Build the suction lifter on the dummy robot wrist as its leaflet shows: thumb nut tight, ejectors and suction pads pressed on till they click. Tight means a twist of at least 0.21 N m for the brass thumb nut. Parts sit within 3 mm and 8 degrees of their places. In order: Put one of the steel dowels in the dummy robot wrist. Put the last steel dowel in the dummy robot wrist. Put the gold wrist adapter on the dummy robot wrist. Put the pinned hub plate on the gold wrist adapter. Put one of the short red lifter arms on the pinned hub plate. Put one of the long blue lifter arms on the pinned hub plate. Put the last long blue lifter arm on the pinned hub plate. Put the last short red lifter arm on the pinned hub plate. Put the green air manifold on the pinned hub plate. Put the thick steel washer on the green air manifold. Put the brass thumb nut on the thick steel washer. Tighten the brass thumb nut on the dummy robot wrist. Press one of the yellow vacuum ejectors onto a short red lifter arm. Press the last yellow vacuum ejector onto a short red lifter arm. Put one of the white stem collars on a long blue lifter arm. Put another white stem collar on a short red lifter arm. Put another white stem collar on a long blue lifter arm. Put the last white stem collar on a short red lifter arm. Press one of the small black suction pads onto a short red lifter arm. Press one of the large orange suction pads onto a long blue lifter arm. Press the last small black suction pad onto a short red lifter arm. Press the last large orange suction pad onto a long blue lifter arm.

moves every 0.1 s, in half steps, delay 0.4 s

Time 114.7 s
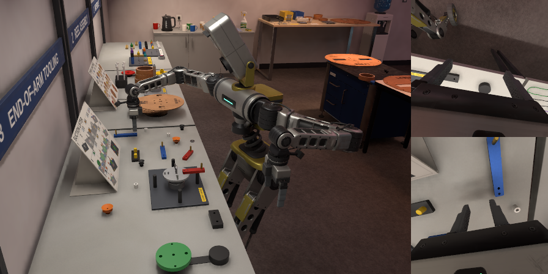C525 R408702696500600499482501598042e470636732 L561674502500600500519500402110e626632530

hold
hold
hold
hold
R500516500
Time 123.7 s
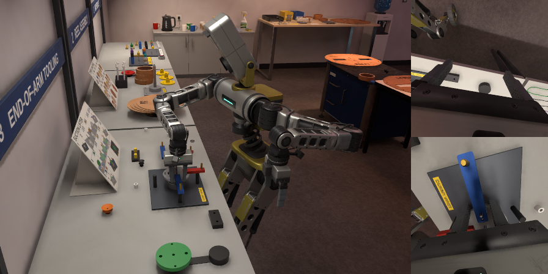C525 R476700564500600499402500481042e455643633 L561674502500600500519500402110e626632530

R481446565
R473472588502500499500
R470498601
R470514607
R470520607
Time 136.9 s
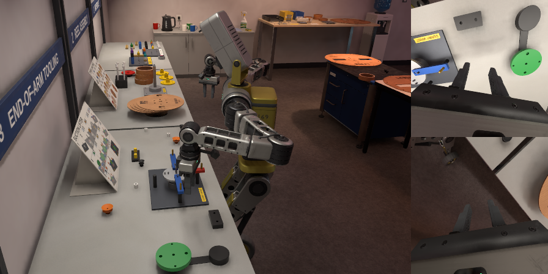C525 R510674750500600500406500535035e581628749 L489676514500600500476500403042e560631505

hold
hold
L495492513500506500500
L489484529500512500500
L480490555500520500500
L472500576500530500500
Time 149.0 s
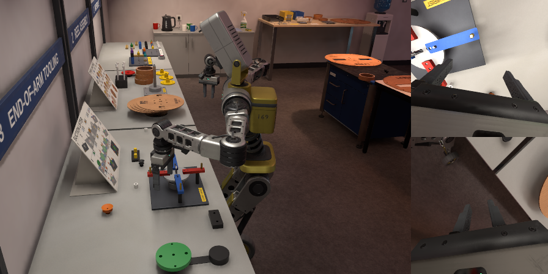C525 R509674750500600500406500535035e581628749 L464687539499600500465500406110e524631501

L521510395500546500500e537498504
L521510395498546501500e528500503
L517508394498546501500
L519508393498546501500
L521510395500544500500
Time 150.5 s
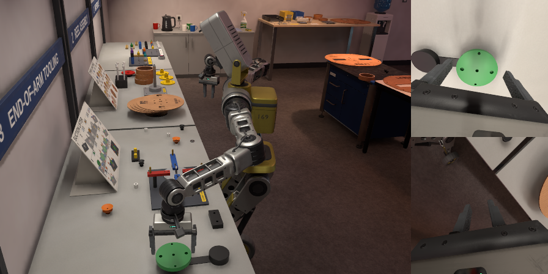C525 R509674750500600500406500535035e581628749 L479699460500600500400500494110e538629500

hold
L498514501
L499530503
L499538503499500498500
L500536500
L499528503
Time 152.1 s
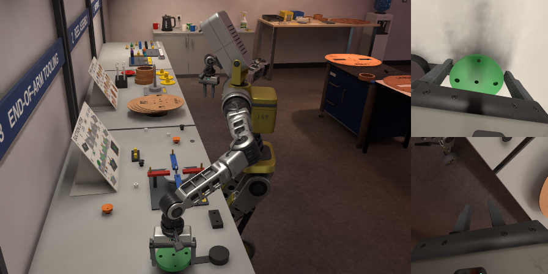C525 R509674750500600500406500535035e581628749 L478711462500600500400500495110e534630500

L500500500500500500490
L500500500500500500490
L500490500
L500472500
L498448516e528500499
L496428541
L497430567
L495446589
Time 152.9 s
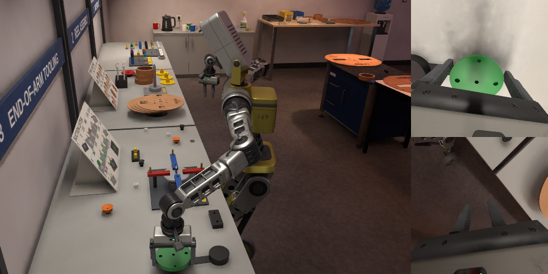C525 R509674750500600500406500535035e581628749 L478710462500600500400500495108e534630500

L495464603
L494474610e528498505
L492480612e517500504
L492482612e507502501
L494484612e496500500
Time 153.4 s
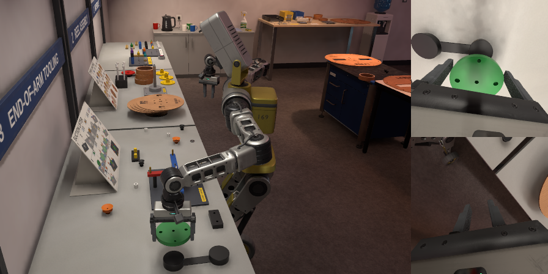C525 R509674750500600500406500535035e581628749 L477694478500600499400500495108e546628501

L492482612e488504497
L493484614
L492484612
L492484612
L493482614
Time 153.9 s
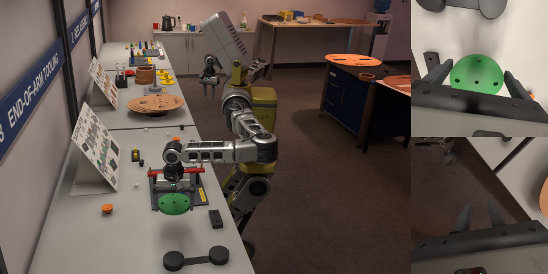C525 R509674750500600500406500535035e581628749 L476689505500600499400500494108e548628502

L494482612
L494482612
L492484612
L492490611
L493502599
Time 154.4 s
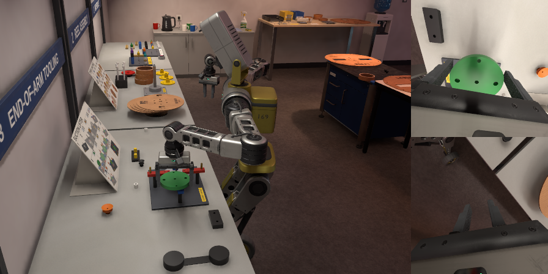C525 R509674750500600500406500535035e581628749 L475684535500600499400500494108e538629500

L496518580
L497526554e443510520
L500528526e474504511
L500522509
L499514503
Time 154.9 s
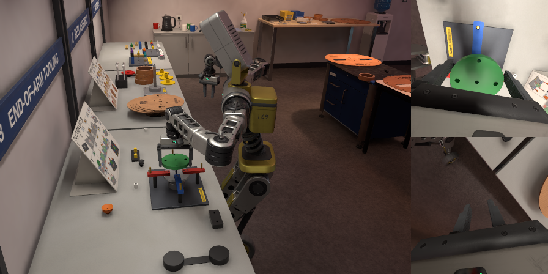C525 R509674750500600500406500535035e581628749 L473681565500600499400500495108e511632504

L500506500
hold
hold
L500500500
L500502500500498500500
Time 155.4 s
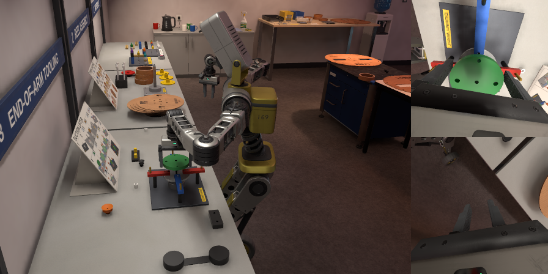C525 R509674750500600500406500535035e581628749 L473688572500600500400500494108e503634507

L502506499
L502508499
L500510500
L500510500
L500510500
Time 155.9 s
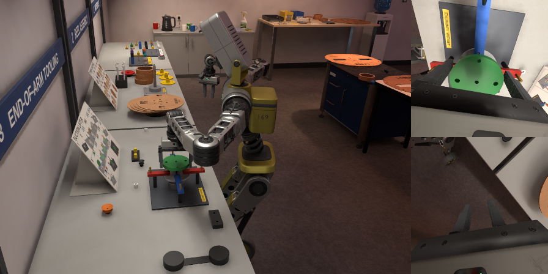C525 R509674750500600500406500535035e581628749 L473689572500600500400500494108e503634507

L500510500
L500510500
L501510502
L501508502
L500508500
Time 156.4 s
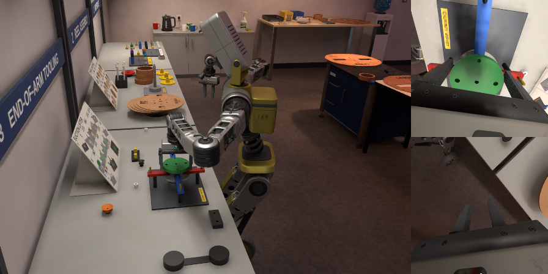C525 R509674750500600500406500535035e581628749 L473692572500600500400500494108e503635507

L500510500
L500510500
L500510500
L500510500
L500506500
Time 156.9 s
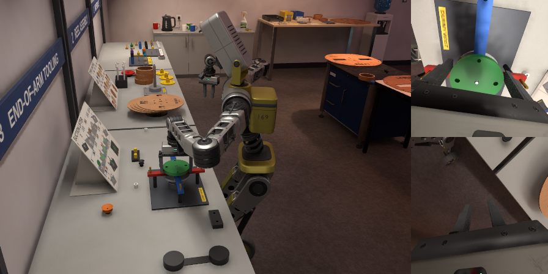C525 R509674750500600500406500535035e581628749 L473694572500600500400500494108e503636507

L500502500
hold
hold
L500500500
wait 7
R500500500500500500509 L500500500500500500510
hold
hold
hold
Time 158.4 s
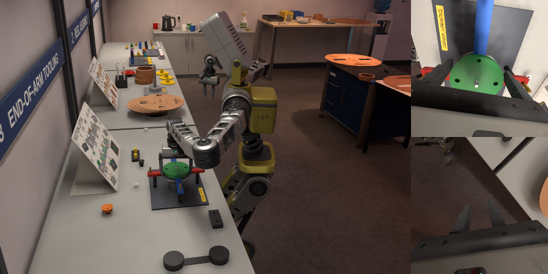C525 R509674750500600500406500535035e581628749 L473697572500600500400500494108e503637507

R498502496 L500496500
R489510485 L500484500
R480520469 L503470492
R466532447 L511456469
R456542430 L518452442
R452546421500498500500 L525458422
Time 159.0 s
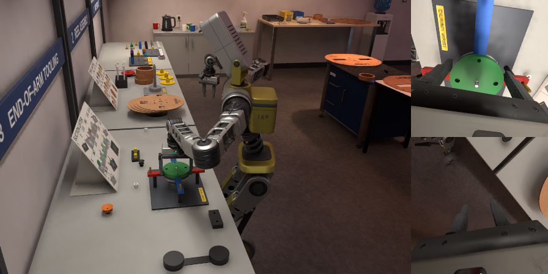C525 R509674750500600500406500535044e581628749 L473696572500600500400500494110e503637507

R455548417 L530466413
R458550414 L532472408
R460550413 L531476406
R465550410 L531478406e606496508
R473550409 L530478408e596496515
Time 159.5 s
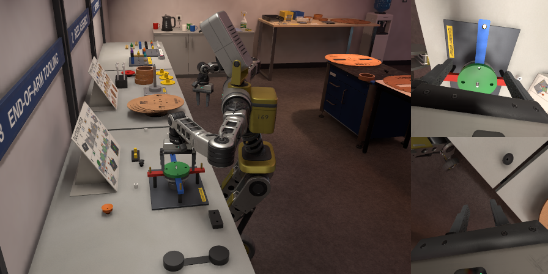C525 R499683735500600500406500535044e568628755 L477686561500600500400500494110e518632502

R484550409 L529478411e580498517
R489548411 L530478413
R494544422498498501500 L524482426
R498538440e433526481 L520486441
R497528464e456516484 L513490459
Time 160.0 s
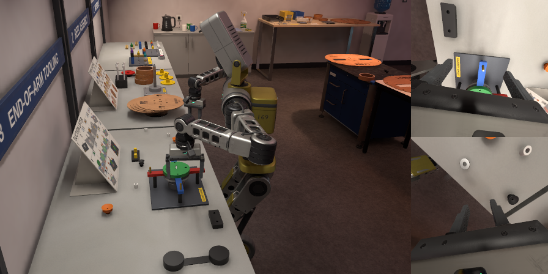C525 R489697710501600500406501534044e540633760 L485679536500600500400500494110e549629502

R498520481e475510489 L507494475
R500512491500500500500 L504498489
L501500497
hold
hold
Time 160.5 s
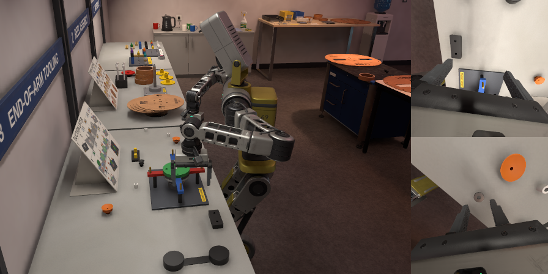C525 R487708692500600500406500533044e519641756 L491674517500600500400500494110e561628506

R499510503
R499522503
R499528503
R500528500
R500522500
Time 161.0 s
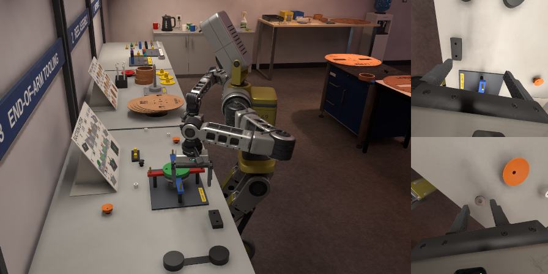C525 R487710691500600500406500533044e517642755 L491674516500600500400500494110e562628506

R500514500
hold
hold
hold
R500500500500500500460
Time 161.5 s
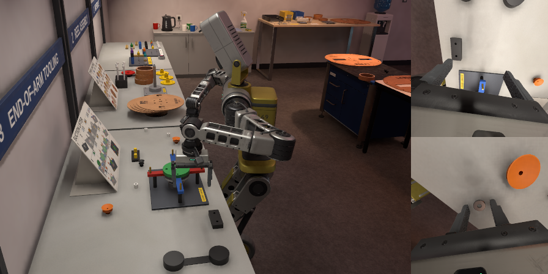C525 R487717691500600500406500533044e517644755 L491674516500600500400500494110e562628506

R500500500500500500460
R500500500500500500460
hold
hold
hold
R500492500
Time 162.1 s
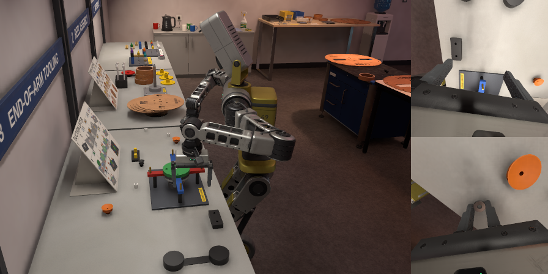C525 R487717691500600500406500533024e517645755 L491674516500600500400500494110e562628506

R498476501500502500500
R488454499500516500500
R474434496500538500500
R463424495500554500500
R456426495500564500500
R454432494500566500500
R454434494500566500500
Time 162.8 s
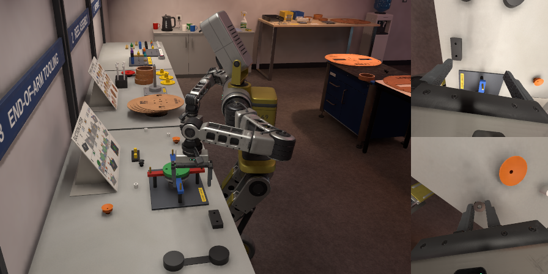C525 R485710691500600500409500542024e517643755 L491674516500600500400500494110e562628506

R454436494502568499500e462476484
R456438493502566499500e466472487
R460442493500558500500
R466452497500550500500
R475466498500538500500
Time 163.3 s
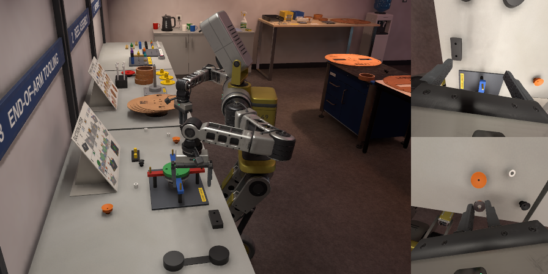C525 R473690690500600500449500586024e510638753 L491674516500600500400500494110e562628506

R483478496500524500500
R491486500501514502500
hold
R500500500
hold
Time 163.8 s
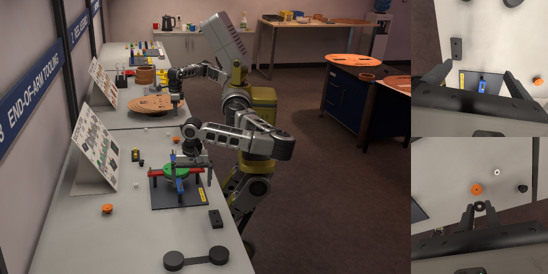C525 R464677689500600500495500600024e502632749 L491674516500600500400500494110e562628506

hold
B500500501
B499500506
B499500513
B498500519
B498500525
R499500498 L502500499501498502500 B497500532
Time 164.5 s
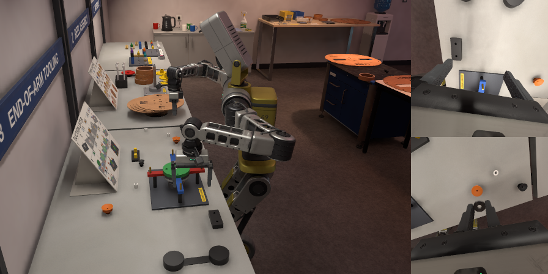C525 R463676689500600500497500600024e501632748 L492674516500600500400500493110e563628506

B497500538
L502500499500500500500 B496500544
B496500549
B495500554
B494499559
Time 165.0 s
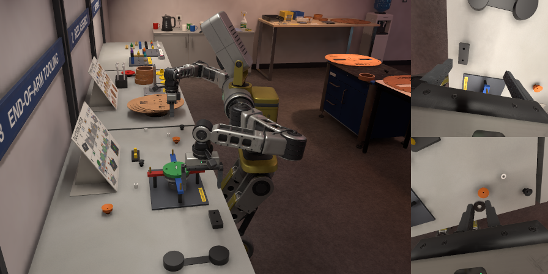C525 R460676681500600500490500599024e493632744 L502674511500600500401500485110e573628508

B494499564
B494500568
R499500498 L502500499 B494500572
B493499575
B493499578
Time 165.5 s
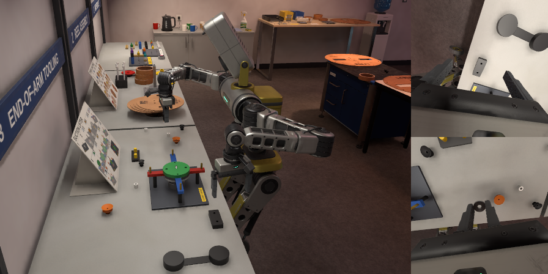C525 R454676663500600500471500596024e475632731 L528674504500600500406500466110e599628515

B493500580
B493500582
B493499583
B492499583
B492500584
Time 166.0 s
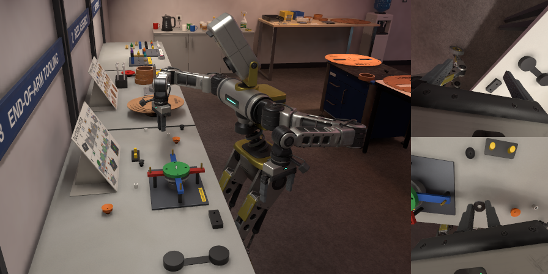C525 R452676632500600500443500582024e449632700 L572674504500600500421500439110e639628538

B492500584
B493499583
B493499582
B493499580
B493500577
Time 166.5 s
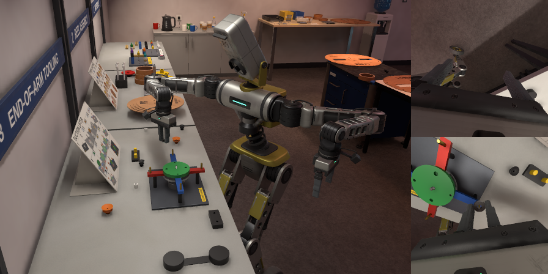C525 R459676605500600500422500562024e438632673 L610674516500600500441500419110e663628564

B493500575
B494500572
B494499568
B494499563
B494500559
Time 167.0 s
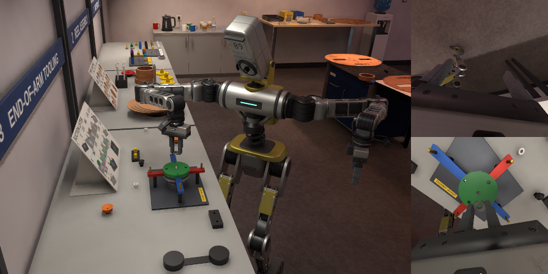C525 R475676578500600500407500535024e434632637 L646674540500600500469500405110e681628602

B495500554
L499500498 B496500549
R498500501 B496500544
B497500538
B497500532
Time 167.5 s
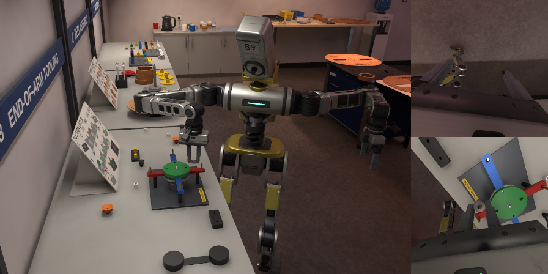C525 R493676561500600500401500511024e439632607 L668674567500600500494500400110e687628636

B498500525
B498500519
L499500498 B499500513
R498500501
B496500500
